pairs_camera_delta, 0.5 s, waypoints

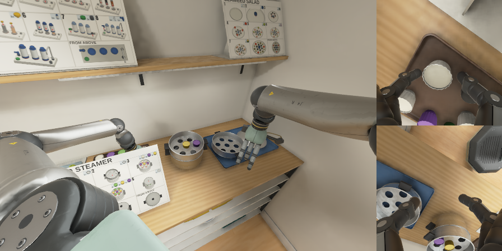R 285 123 592, 0 81 59, -57 48 -67, 65, tips 0 -42 145, 23 102 129, 0 40 147, -23 102 129. L -293 231 787, 11 73 68, -64 58 -51, 58, tips 0 39 145, 23 -102 129, 0 -37 147, -23 -102 129. Base. Head 36 35. Camera 683, 0 -81 -58

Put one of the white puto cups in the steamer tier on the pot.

R: position x=+0 y=+0 z=+0 rotation rx=+0.0 ry=+0.0 rz=+0.0 grip=+1 thumb thumb_x=+0 thumb_y=+0 thumb_z=+0 index index_x=+0 index_y=+0 index_z=+1 middle middle_x=+0 middle_y=+0 middle_z=+0 ring ring_x=+0 ring_y=+0 ring_z=+1 | L: position x=+2 y=-1 z=+2 rotation rx=-0.3 ry=+0.1 rz=+0.0 grip=-6 thumb thumb_x=+0 thumb_y=-4 thumb_z=+0 index index_x=+0 index_y=+0 index_z=+0 middle middle_x=+0 middle_y=+4 middle_z=+0 ring ring_x=+0 ring_y=-1 ring_z=+0 | base forward=+0 left=+0 turn_left=+0.0 | head pan=-1.0 tilt=+0.0
